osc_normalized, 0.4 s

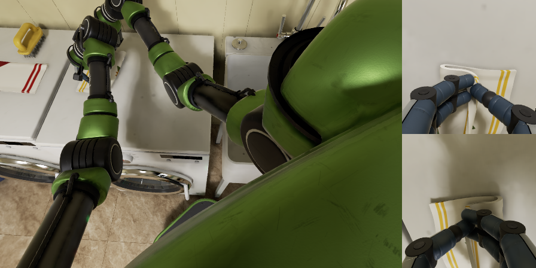R 830 -234 357, 22 16 -96, -79 -55 -27, 0, tips 0 -1 142, 12 -1 145, -12 0 145. L 709 -89 355, 13 13 -98, 74 65 18, 0, tips 0 10 144, 12 -2 146, -12 -3 146. Camera 82 -44 942, 33 -30 -90, -67 -74 0

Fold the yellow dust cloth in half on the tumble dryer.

[0.208, 0.168, -0.065, 0.093, -0.145, -0.001, 1.00, 0.000, 0.000, 0.000, 0.000, 0.000, 0.000, 0.000, 0.000, 0.000, 0.210, 0.170, -0.064, 0.073, -0.097, 0.001, 1.00, 0.000, 0.000, 0.000, 0.000, 0.000, 0.000, 0.000, 0.000, 0.000]
